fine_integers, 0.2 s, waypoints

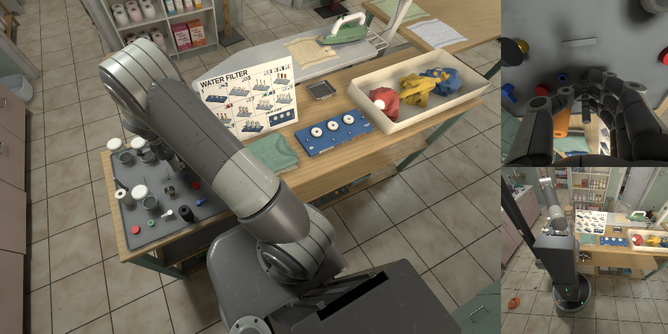R 586 165 58, -4 -20 -98, 98 -19 0, 10, tips 0 -17 175, 30 16 178, 0 16 177, -30 16 178. Base. Head -26 60. Camera 0 128 894, 45 -22 -87, -44 -90 0
58633,16528,5760,23127,19118,-2460,1025,0,-1726,17495,3034,1552,17763,0,1628,17746,-3034,1568,17763,0,0,0,-4537,10457

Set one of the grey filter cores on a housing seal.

58643,16544,6544,23126,19119,-2451,0,0,-1226,17295,3034,1252,17663,0,1328,17646,-3034,1268,17663,13,0,-5,-4534,10457
